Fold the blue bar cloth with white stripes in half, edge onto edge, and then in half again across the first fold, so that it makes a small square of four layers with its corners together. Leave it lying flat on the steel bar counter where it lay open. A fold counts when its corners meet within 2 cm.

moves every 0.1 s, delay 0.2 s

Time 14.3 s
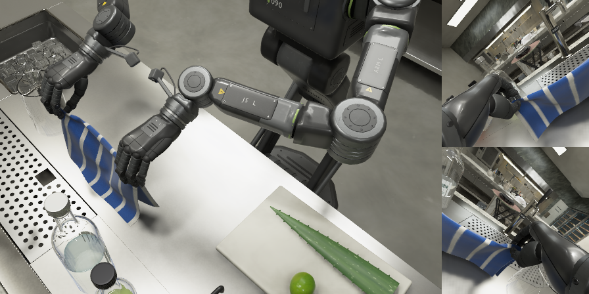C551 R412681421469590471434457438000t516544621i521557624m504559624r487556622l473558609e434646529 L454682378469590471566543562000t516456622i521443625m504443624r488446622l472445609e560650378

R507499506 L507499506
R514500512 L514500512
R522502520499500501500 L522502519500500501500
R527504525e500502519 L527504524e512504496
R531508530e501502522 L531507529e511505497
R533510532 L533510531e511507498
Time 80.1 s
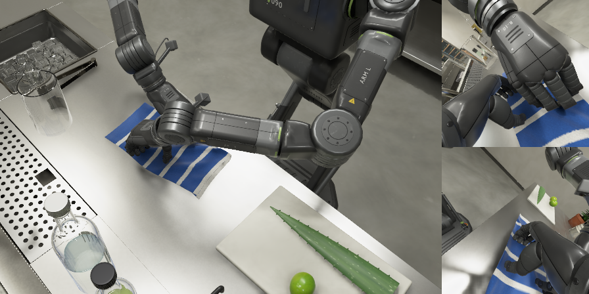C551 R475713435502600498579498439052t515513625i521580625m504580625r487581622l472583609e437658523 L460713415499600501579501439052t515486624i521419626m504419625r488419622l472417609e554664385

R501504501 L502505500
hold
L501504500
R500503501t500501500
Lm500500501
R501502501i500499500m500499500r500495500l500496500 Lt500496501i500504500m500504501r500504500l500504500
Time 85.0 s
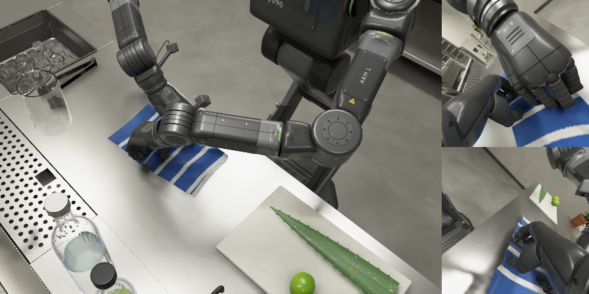C551 R476713434501600499580499440035t515523624i521573625m504573625r487570622l472572610e437658521 L459713415498600501580502440035t515477623i521428625m504427625r488430621l472427609e554664385

Rt501488500i501508500m500507500r500506500l500505500 Lt501512500m500492500r500495500l500495500
R500503501i500507500m500507500 L503504500i500500501
Rt500493501i500505500 Lt501502500i500501500m500497500r500499500l500499500
Rt500503500i500499500m500500501r500497500l500497500 Lt501492500i500503500m500503500r500503500l500503500
Rt501512500i500493500m500497500 Lt501485499i500505499m500505500
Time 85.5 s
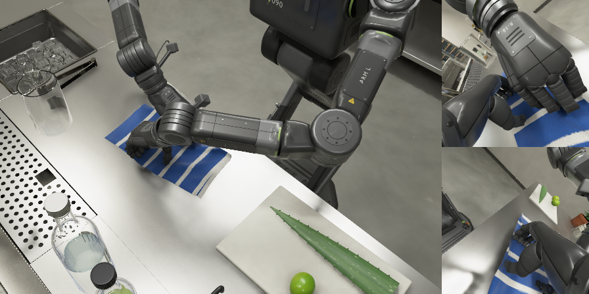C551 R475713434501600500580499440053t515513624i521581625m504581625r487578622l472579610e437658521 L460713415499600500580501440054t514488624i521420625m504419625r488423622l472421609e554664385

Rt501518499i499490500m500495500 Lt501481498i500507499m500506500
Rt501516498i499492499
Ri500494499m500496500r500497500l500498500 Lt501494500i500503500m500504500r500503500l500503500
Rt500503500i500496500m500496500r500495500l500495500 L502503499t500501501r500504500l500504500
Rt499498501i500498500 Lt500503501r500504500l500504500
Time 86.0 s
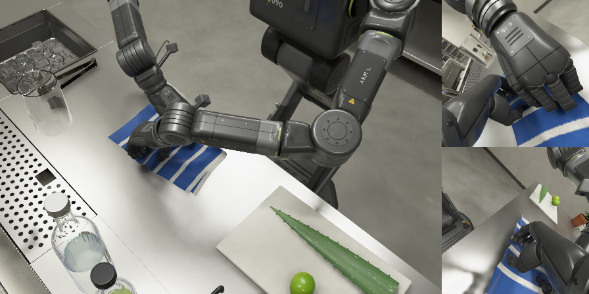C551 R475713434501600500580499440031t516529623i521573625m504576624r487574622l472576610e437658521 L460713415499600500580501440029t516470622i521427624m504426624r488426622l472424609e554664385

Rt499496501r500497500l500496500 L502503499500500499500t500504501m500501501r500503500l500503500
Rm500499501r500497500 Lt500505501i500500501
R500501501t500495501i500500501m500500501r500499500l500499500 Lt500505501i500499501
R500499501t500491502i500505501m500504501r500505500l500505500 L502501499t500509502i500496501m500496501r500495500l500495500
R500497501t500486502i500509501m500508501r500512500l501510500 L502498499t500514501i500492500m500491500r500488500l500489500
R501493501t500486501i500510500m500509500r500512500l501511499 L502495500t500515501i500491500m500490500r500488500l501490500
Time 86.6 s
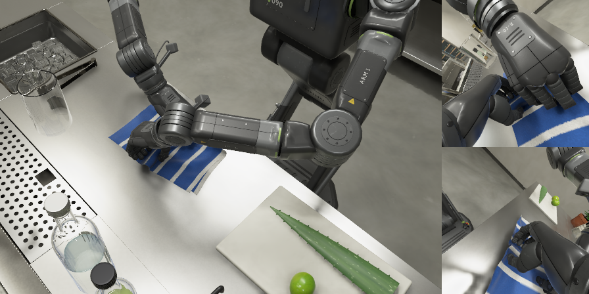C551 R475713434501600500580499440029t515527623i521571625m504572625r487568622l472570610e437658521 L459713415499600501580502440030t515473623i521427625m504428625r488431622l472429609e554664385

R501489501t500494500i500501500m500501500r500504500l500504499 L502490500t500506500i500499500m500499500r500497500l500497500
R502484501t500497500i500501500m500501500r500502500l500503500 L502484501t500503500i500499500m500499500r500498500l500498500
R502484500500501500500 L505482497l500498500
R504486499500502501500l500502500 L512483491i500499500
R506489496500508501500 L521487481499500500500
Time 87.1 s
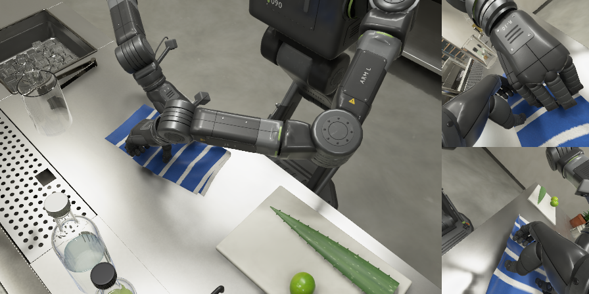C551 R475709435501600500580499440050t515514625i521579626m504579625r487580622l473582609e436656522 L460709415499600501580501440051t515486624i521420625m504421625r488420622l472418609e554662384

R511491492500516502500 L530490473498499500500
R515492489501525504500 L537494467497498500500
R521493487501532505500 L539498465496497500500e539494484
R525496485501537506500e505504479 L539502465495497500500
R529500482501539506500e511514467 L539505466495497499500
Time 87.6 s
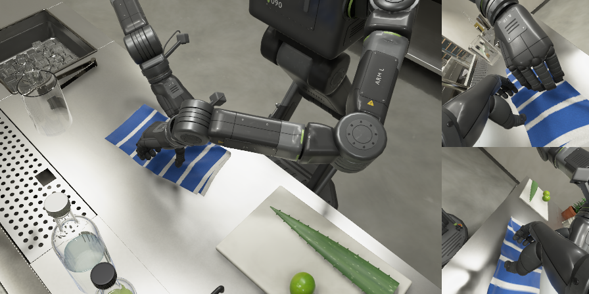C551 R479704431497600501563503422052t515513625i521580626m504580625r487580622l473583609e436652519 L472704403499600497581499441052t515487624i521420625m504419625r488419622l473417609e569660377

R529505480500540505500e517518457 L537507468495497499500
R526510480500539505500 L532511473495497499500
R520514485500535505500 L524513479495497500500
R513513491500525504500 L515512487
R507511497500515503500 L508510494498499500500
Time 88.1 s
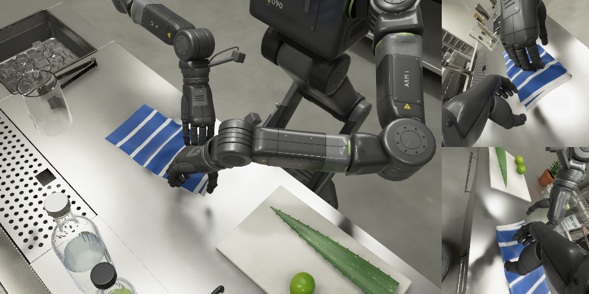C551 R491707422491599507504507400052t515513625i521580626m504580625r487580622l473583609e443660501 L489708387500599489584494446053t515487624i521420625m504419625r488419622l473417609e586659373

L503505499
hold
L500499501
R500499501500500500500 L500499501
hold
